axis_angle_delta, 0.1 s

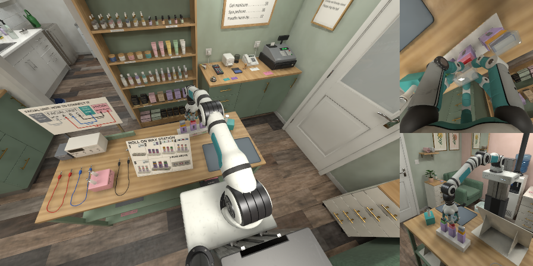R 777 37 198, -6 0 -100, 100 3 -6, 24, tips 0 -20 144, 27 -7 147, 11 16 144, -12 16 144, -29 -8 147. Base. Head -14 53. Camera 17 169 1002, 58 -15 -80, -25 -97 0

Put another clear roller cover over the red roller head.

position: 0.0 -0.1 -0.4; rotation: 0.26 -0.96 -0.03 0.1; gripper: 0.9; thumb: 0.0 0.3 -0.1; index: -1.6 0.3 -0.7; middle: -0.1 -0.4 -0.2; ring: 0.1 -0.3 -0.1; little: 1.7 0.3 -0.7
base: 0.0 0.0 0.0
